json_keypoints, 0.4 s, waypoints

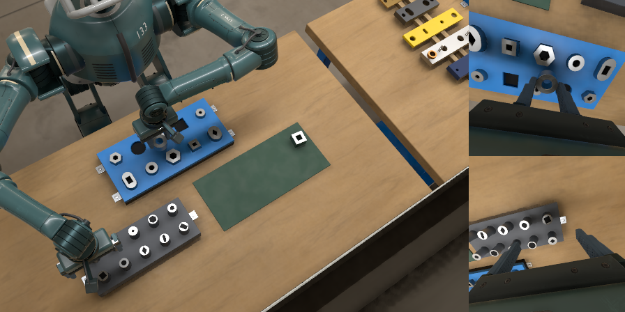R 556 -309 132, 0 0 -100, 1 -100 0, 110. L 330 -21 87, 0 0 -100, 1 -100 0, 41. Base. Camera 882 -210 1253, -31 27 -91, 53 84 6
{"right": {"points": [556.2, -308.7, 251.7, 555.2, -243.8, 131.7, 556.3, -373.8, 131.8]}, "left": {"points": [330.4, -21.2, 206.7, 330.7, -51.4, 86.6, 329.8, 9.8, 86.8]}, "base": [0.0, 0.0, 0.000]}

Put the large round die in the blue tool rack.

{"right": {"points": [556.2, -308.8, 251.6, 555.3, -243.9, 131.5, 556.4, -373.9, 131.6]}, "left": {"points": [296.4, -70.0, 193.1, 297.6, -96.3, 73.2, 296.9, -45.0, 73.0]}, "base": [-0.2, 0.1, 0.000]}
